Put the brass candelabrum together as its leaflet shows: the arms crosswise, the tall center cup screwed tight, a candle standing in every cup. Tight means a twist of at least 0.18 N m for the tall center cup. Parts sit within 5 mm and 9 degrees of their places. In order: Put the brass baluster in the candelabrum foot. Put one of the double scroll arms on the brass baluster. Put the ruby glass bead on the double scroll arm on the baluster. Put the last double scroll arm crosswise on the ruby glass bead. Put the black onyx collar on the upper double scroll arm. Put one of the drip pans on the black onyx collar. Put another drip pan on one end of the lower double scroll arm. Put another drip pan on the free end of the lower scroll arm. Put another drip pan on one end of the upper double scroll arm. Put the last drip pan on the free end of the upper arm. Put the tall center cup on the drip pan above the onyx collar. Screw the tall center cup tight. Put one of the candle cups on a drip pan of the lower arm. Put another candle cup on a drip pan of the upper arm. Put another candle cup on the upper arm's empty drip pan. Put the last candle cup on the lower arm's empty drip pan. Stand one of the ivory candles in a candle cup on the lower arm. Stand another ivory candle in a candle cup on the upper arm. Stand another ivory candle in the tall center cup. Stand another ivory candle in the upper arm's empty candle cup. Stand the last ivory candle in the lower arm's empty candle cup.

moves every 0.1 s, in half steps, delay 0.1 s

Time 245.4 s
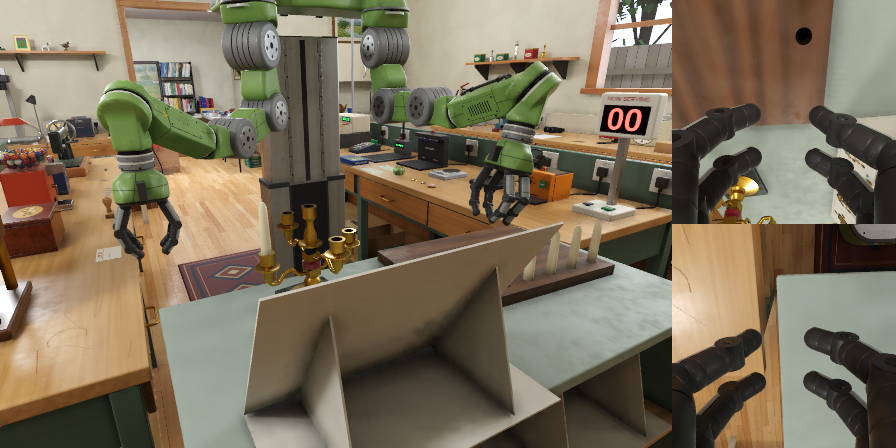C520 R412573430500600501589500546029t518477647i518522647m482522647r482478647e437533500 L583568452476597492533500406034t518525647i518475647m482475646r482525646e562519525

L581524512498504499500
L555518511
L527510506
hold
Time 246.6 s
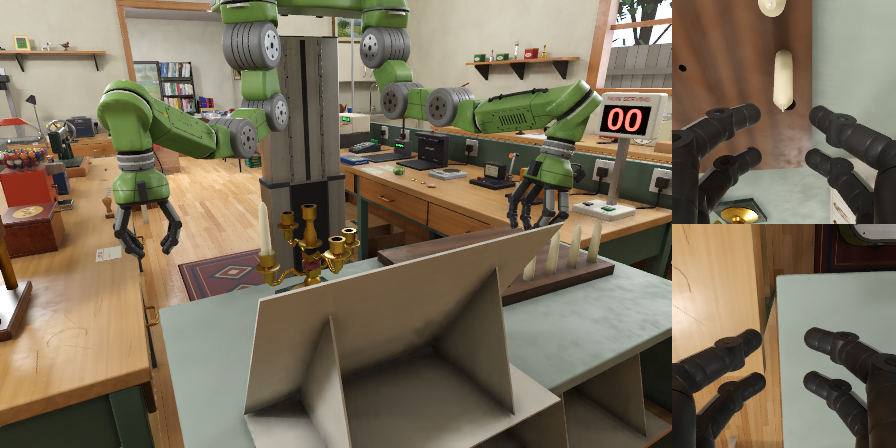C520 R412573430500600501589500546029t518477647i518522647m482522647r482478647e437533500 L602577454476597493530500405034t518525647i518475647m482475646r482525646e572520523

L498562503
L499564502
L500558500
L502552501
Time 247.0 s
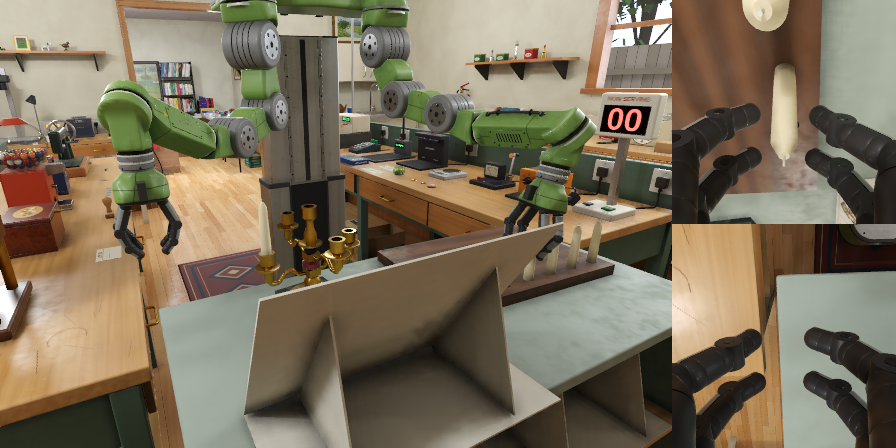C520 R412573430500600501589500546029t518477647i518522647m482522647r482478647e437533500 L601589454476597493530500405034t518525647i518475647m482475646r482525646e572524523

L503536502
L501516503
hold
hold
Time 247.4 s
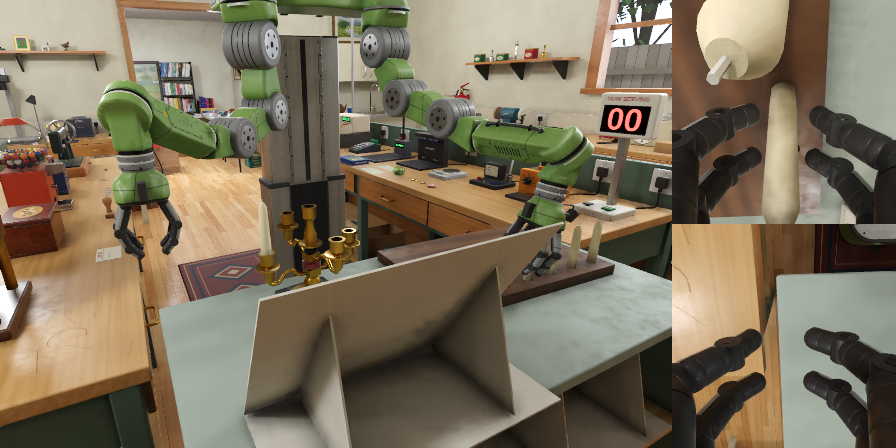C520 R412573430500600501589500546029t518477647i518522647m482522647r482478647e437533500 L601597454476597493530500405034t518525647i518475647m482475646r482525646e572526522

Lt501494500i500506500m500505500r500495500
L502502501t501488500i500511500m500511500r500489500
L502502501t500488500i500512500m500512500r500488500
Lt500498499i500503499m500502499r500498499
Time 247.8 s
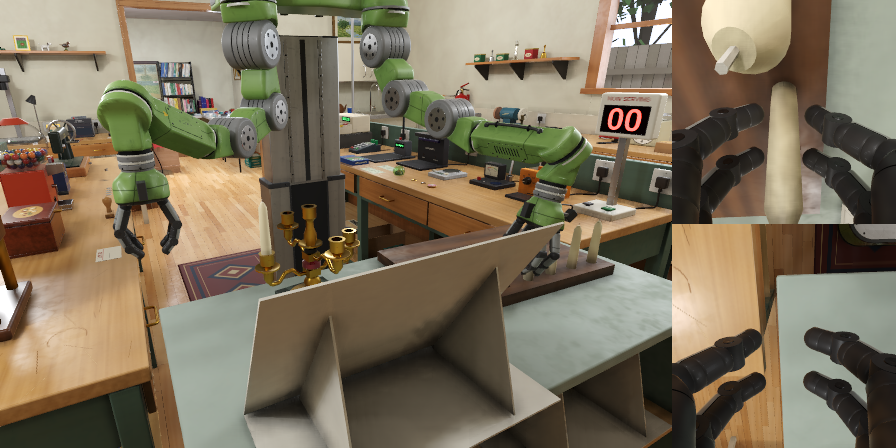C520 R412573430500600501589500546029t518477647i518522647m482522647r482478647e437533500 L601597454477597492530500405024t519520647i518480647m482479647r482521647e572526523

Lt500496498i500508497m500506498r500494498
Lt500492496i500513494m500510495r500490495
Lt500489496i500515494m500513495r500487495
Li500513495
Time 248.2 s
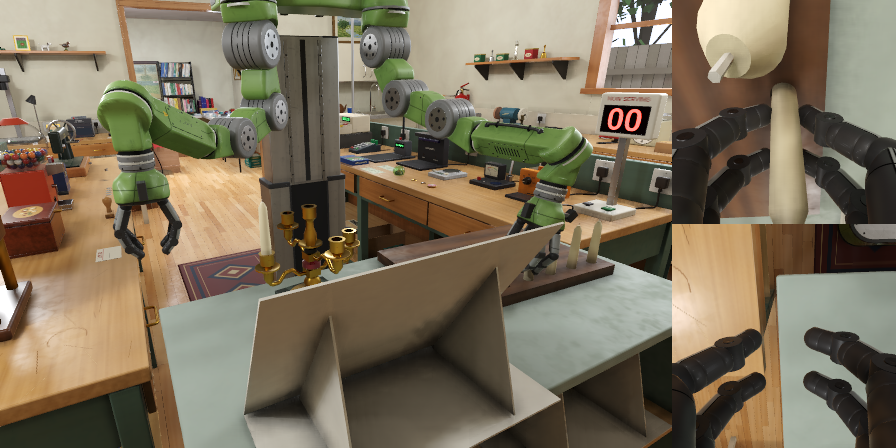C520 R412573430500600501589500546029t518477647i518522647m482522647r482478647e437533500 L601597454477597492530500405014t519515646i518485646m482488645r482512645e572526523

Lt500489496i500514495
Lt500490496
L501488503
L501468503
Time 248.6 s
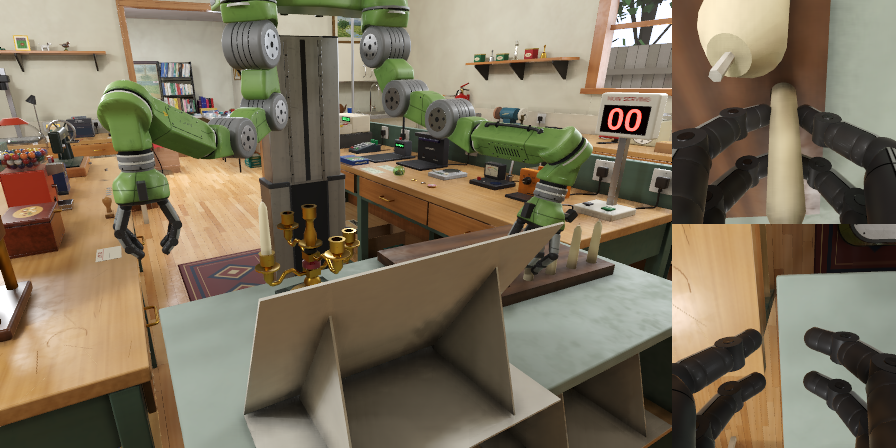C520 R412573430500600501589500546029t518477647i518522647m482522647r482478647e437533500 L601597454477597492530500405013t519514646i518485646m482494642r482506642e572526523

L502456501
L501456503
L501468503
hold
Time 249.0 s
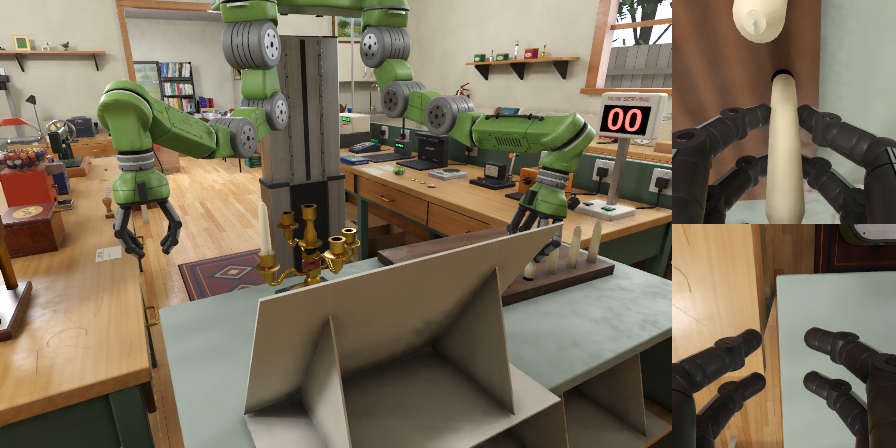C520 R412573430500600501589500546029t518477647i518522647m482522647r482478647e437533500 L601589454477597492530500405013t519514646i518485646m482494642r482506642e572524523

L501498503
hold
hold
L478494504
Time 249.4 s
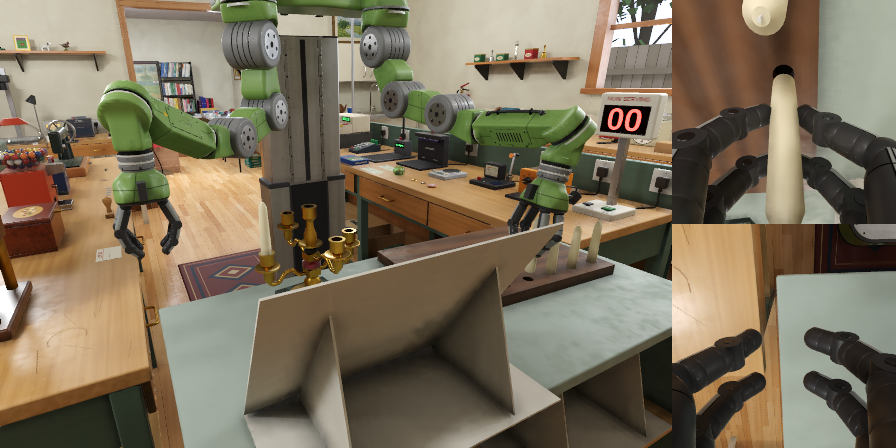C520 R412573430500600501589500546029t518477647i518522647m482522647r482478647e437533500 L602587454477597492530500405013t519514646i518485646m482494642r482506642e572523523

L449486507
L424478509
L407472509
L398468511502502501500
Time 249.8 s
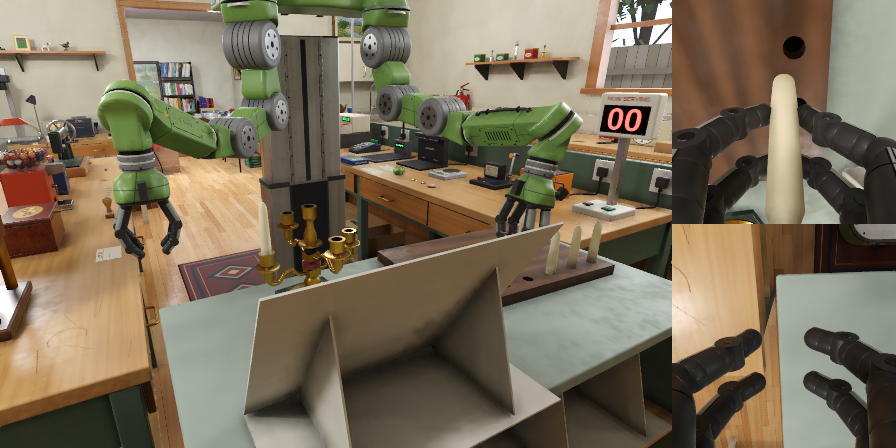C520 R412573430500600501589500546029t518477647i518522647m482522647r482478647e437533500 L593584455477597492531499405013t519514646i518485646m482494642r482506642e566525526

L396466511
L398468511
L400472512
L398472511
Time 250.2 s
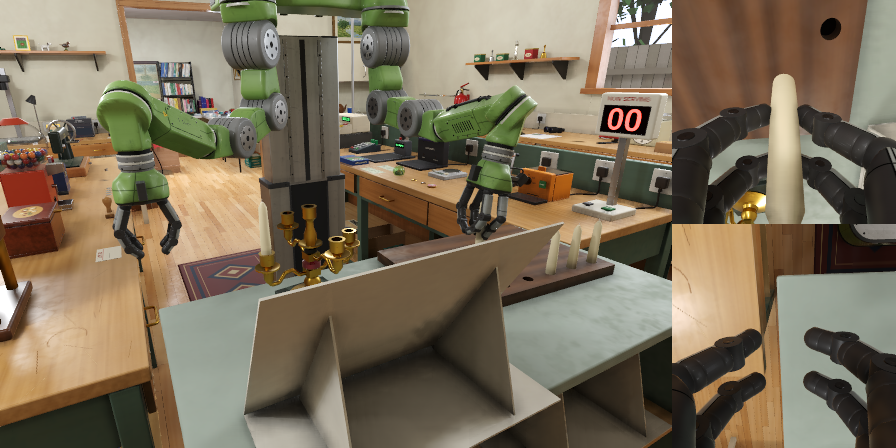C520 R412573430500600501589500546029t518477647i518522647m482522647r482478647e437533500 L571577457478597492530499405013t519514646i518485646m482494642r482506642e554526533

L398470511
L397468509
L397468509
L397470509
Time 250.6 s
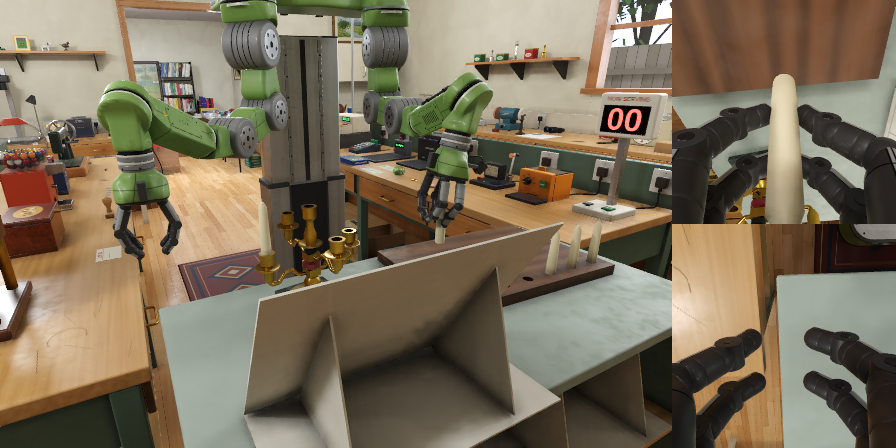C520 R412573430500600501589500546029t518477647i518522647m482522647r482478647e437533500 L549570459478597492530499405013t519514646i518485646m482494642r482506642e545525537

L398470511
L396470511
L396468511500502500500e467490499
L397468509e466490494
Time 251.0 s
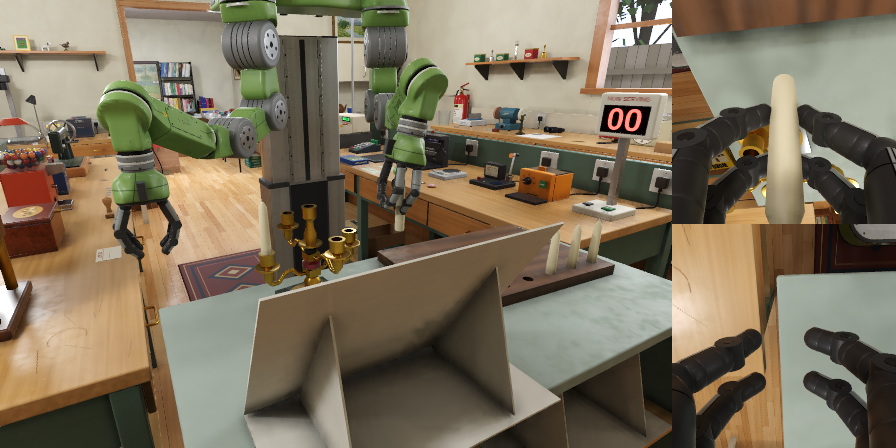C520 R412573430500600501589500546029t518477647i518522647m482522647r482478647e437533500 L527563460477597493530500405013t519514646i518485646m482494642r482506642e537522540

L397466509e466490489
Re499494497 L398466511e466488486
L400472512
L399470513501502503500
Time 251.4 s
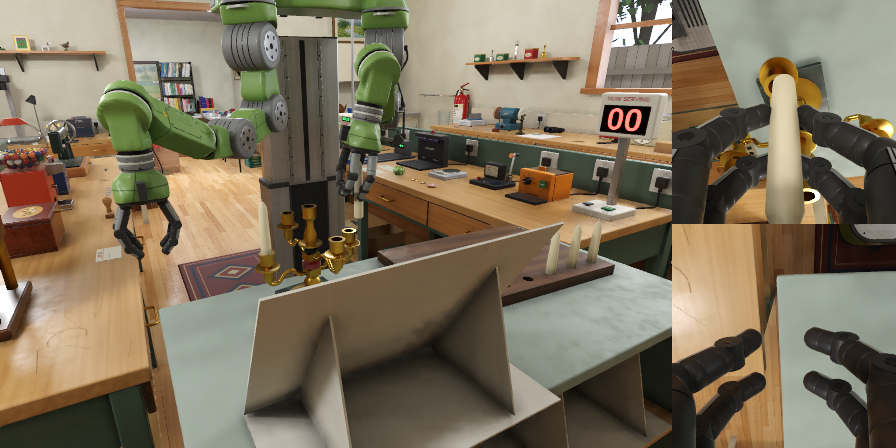C520 R412573430500600501589500546029t518477647i518522647m482522647r482478647e437533500 L505556462478597493529499404013t519514646i518485646m482494642r482506642e530521539

L399468513
L399468513
L403474511
L414484509
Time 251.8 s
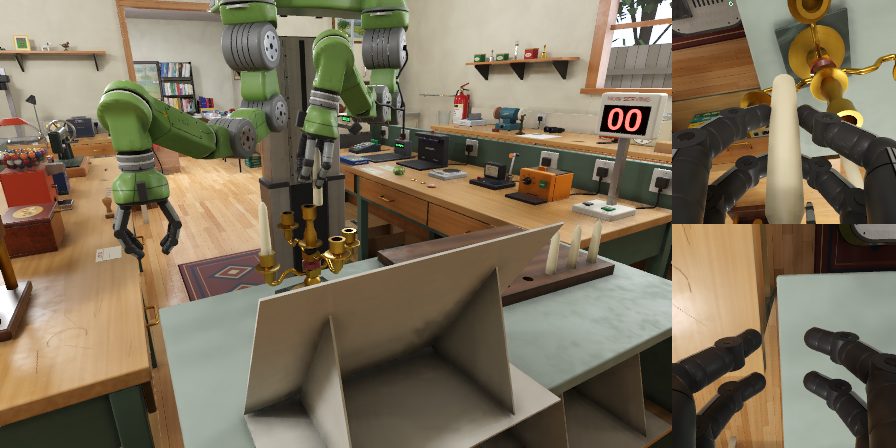C520 R412573430500600501589500546029t518477647i518522647m482522647r482478647e437533500 L483549464477597493528500404013t519514646i518485646m482494642r482506642e521517537

L428496509
L456518508
L481534506
L497528505
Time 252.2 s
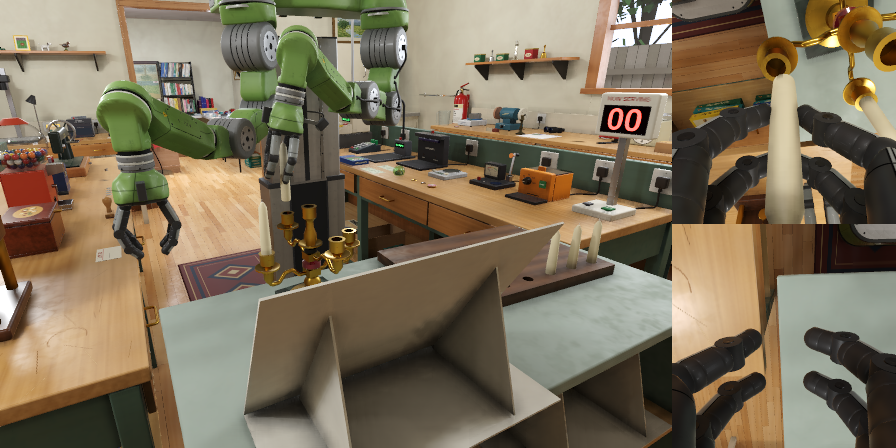C520 R412573430500600501589500546029t518477647i518522647m482522647r482478647e437533500 L468548465477597493528500404013t519514646i518485646m482494642r482506642e515515535

hold
hold
hold
L505508511
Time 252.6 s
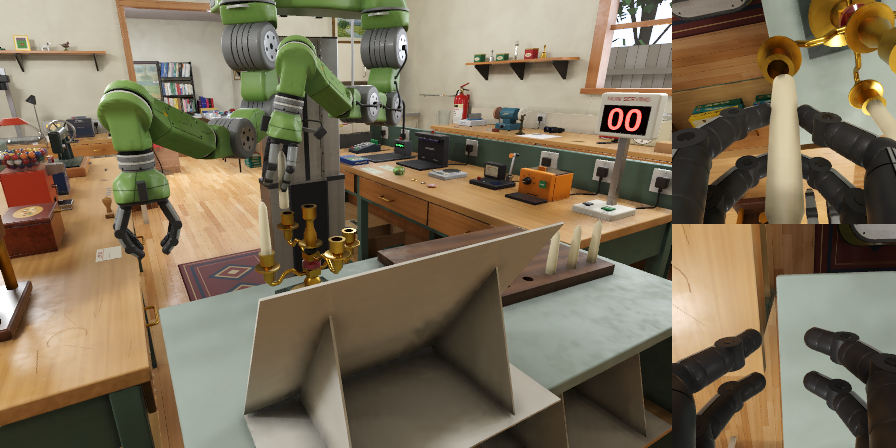C520 R412573430500600501589500546029t518477647i518522647m482522647r482478647e437533500 L467552466477597493528500404013t519514646i518485646m482494642r482506642e515517535

L508512517498500499500
L507516514
L504516508
L502516504
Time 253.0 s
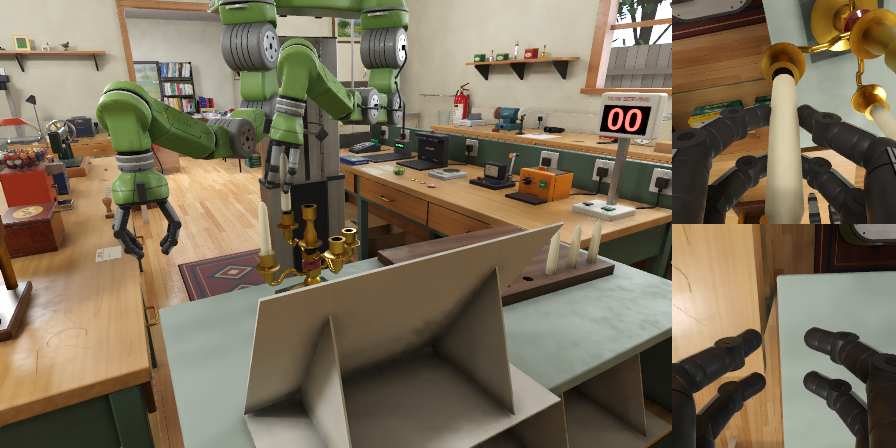C520 R412573430500600501589500546029t518477647i518522647m482522647r482478647e437533500 L468554468477597492528499404013t519514646i518485646m482494642r482506642e516519538

L501514503
L501510503
hold
hold
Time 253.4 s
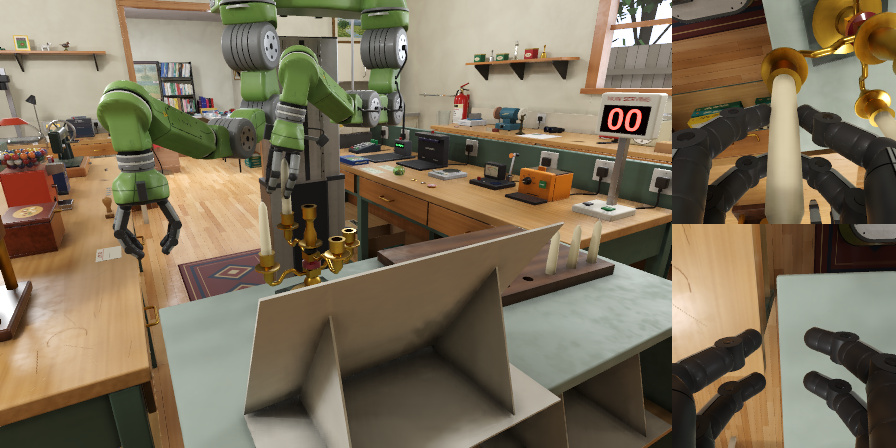C520 R412573430500600501589500546029t518477647i518522647m482522647r482478647e437533500 L468556468477597493528499404013t519514646i518485646m482494642r482506642e516520538

hold
L501512503
L501524503
L501526503
L502520501t500493497i499511496m500503499r500497499
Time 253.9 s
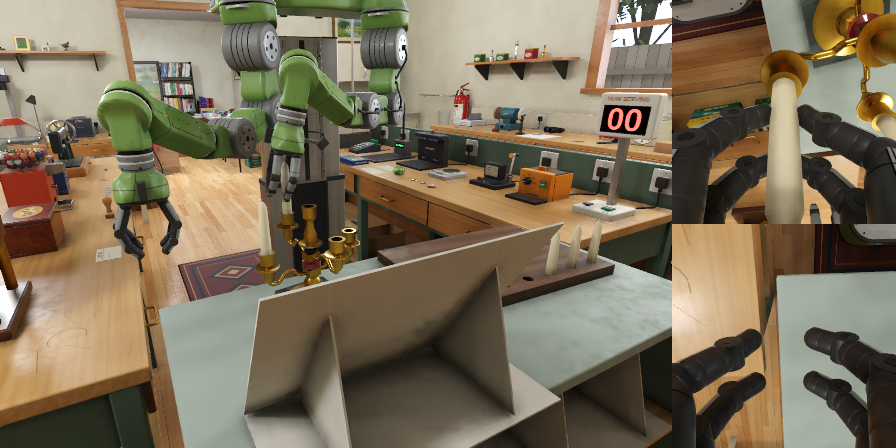C520 R412573430500600501589500546029t518477647i518522647m482522647r482478647e437533500 L468559468478597493528499404013t519514646i518485646m482494642r482506642e516522538

L503512502t500498499i500504499m500501500r500499500
Lt500501500i500499500m500499500r500501500
Lt500501500m500499500r500501500
Lt500502500i500498500m500498500r500502500
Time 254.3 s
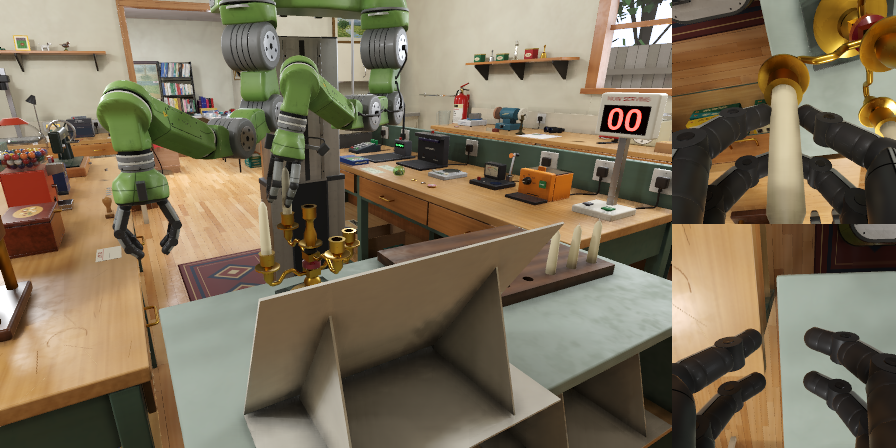C520 R412573430500600501589500546029t518477647i518522647m482522647r482478647e437533500 L468561468477597493528499404015t519515646i518484646m482493643r482507643e516523539

Lt500502500i500498500m500497500r500503500
Lt500506500i500494500m500492501r500508501
Lt500507500i500493500m500488502r500512502
Li500494500m500488503r500512503
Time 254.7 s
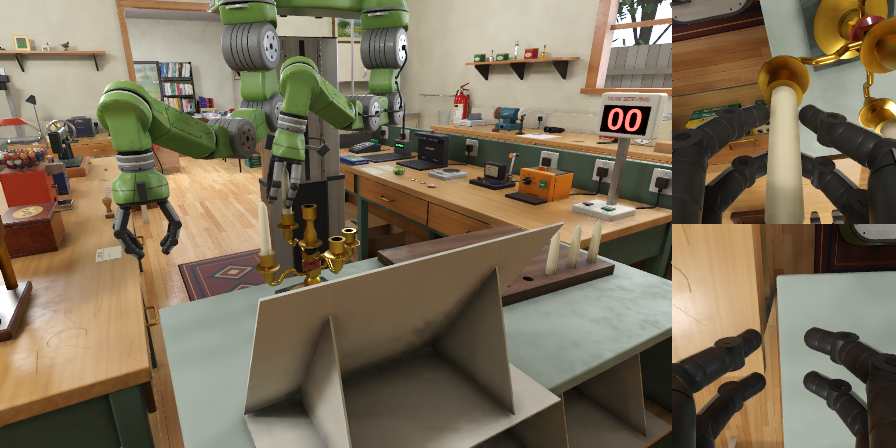C520 R412573430500600501589500546029t518477647i518522647m482522647r482478647e437533500 L468561468477597493528499404021t519519646i518481646m482490643r482511643e516523539

Lt500503500m500490502r500509502
Lm500494502r500506502
hold
Lm500498501
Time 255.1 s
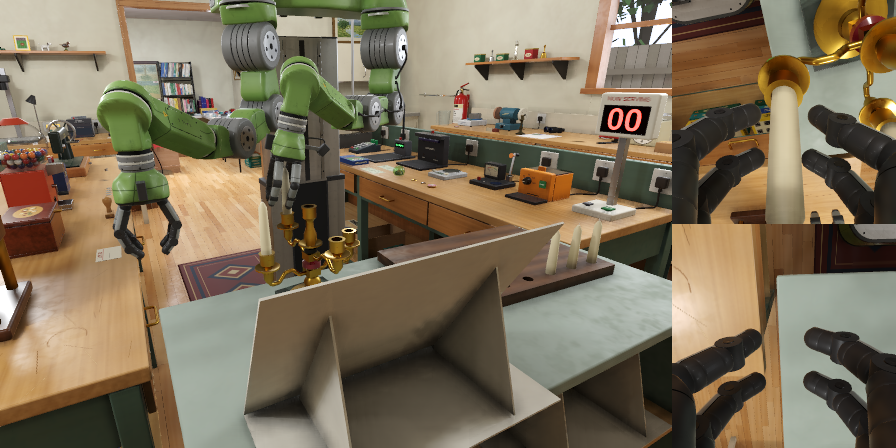C520 R412573430500600501589500546029t518477647i518522647m482522647r482478647e437533500 L468561468477597493528499404033t519524646i518476646m482477646r482523646e516523539

Lr500501500
Lr500501500
L502500504
L513496506
L527490511
L542486517
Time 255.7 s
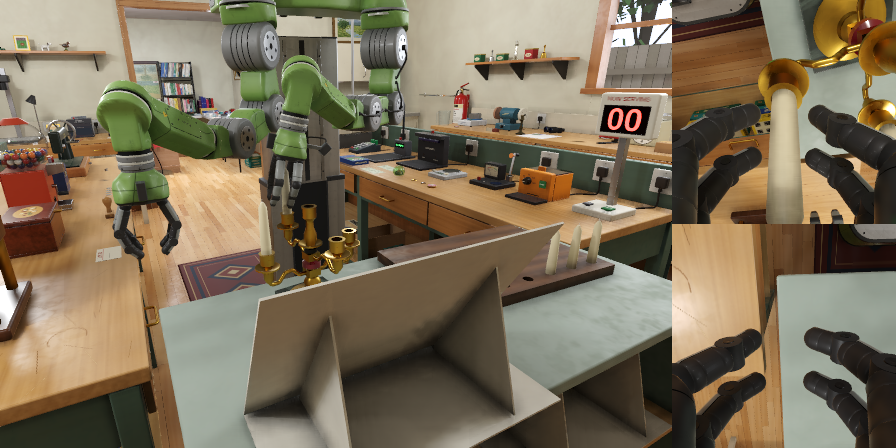C520 R412573430500600501589500546029t518477647i518522647m482522647r482478647e437533500 L470561468477597493528499404033t519524646i518475646m482475647r482525646e517523539

L552482519
L561478520
L564478520
L564490512501498498500
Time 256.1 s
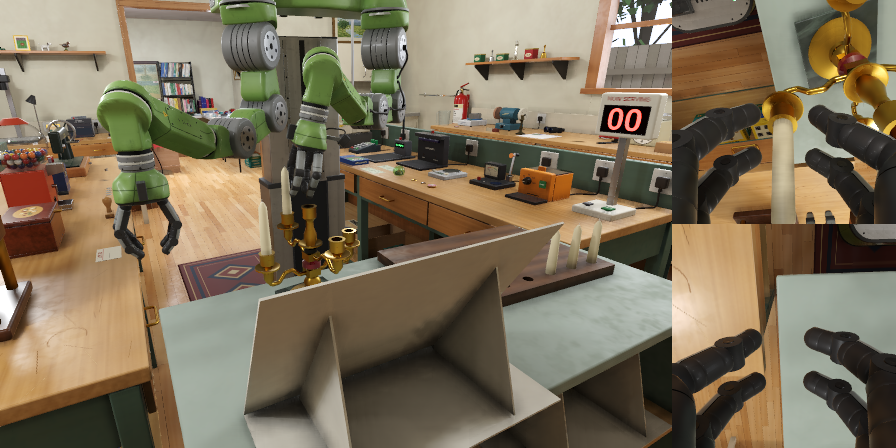C520 R412573430500600501589500546029t518477647i518522647m482522647r482478647e437533500 L481556471477597492529499404033t519524646i518475646m482475647r482525646e522523544

L567504502
L585512495503496499500
L605516492502492501500
L615518491500492500500
